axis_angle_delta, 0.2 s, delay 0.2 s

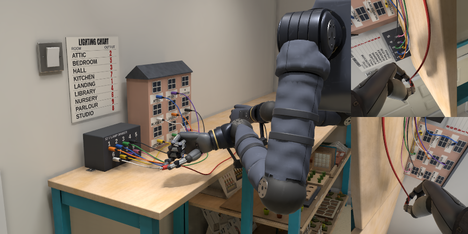R 449 -258 863, 36 -85 -38, 92 38 3, 1, tips 15 35 125, 16 58 126, 7 44 66, -10 42 59, -22 40 53. L 422 249 846, 26 89 -37, -96 29 2, 0, tips 16 -37 124, 16 -58 125, 7 -45 63, -10 -43 56, -22 -42 51. Base. Camera -183 1057 1199, 57 -79 -21, -81 -58 -1

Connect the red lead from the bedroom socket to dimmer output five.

right position: 3.7 0.6 3.0; rotation: 0.06 -0.09 0.99 16.7; gripper: 0.0; thumb: 0.0 0.9 -0.3; index: 0.1 -0.8 -0.3; middle: 0.0 0.0 0.1; ring: 0.0 0.0 -0.1; little: 0.0 0.0 -0.1
left position: 4.2 -2.8 1.5; rotation: 0.00 0.03 -1.00 16.9; gripper: 0.0; thumb: 0.1 -1.1 -0.3; index: 0.1 1.1 -0.4; middle: 0.0 0.0 0.0; ring: 0.0 0.0 0.0; little: 0.1 0.1 0.1
base: 0.0 0.0 0.0
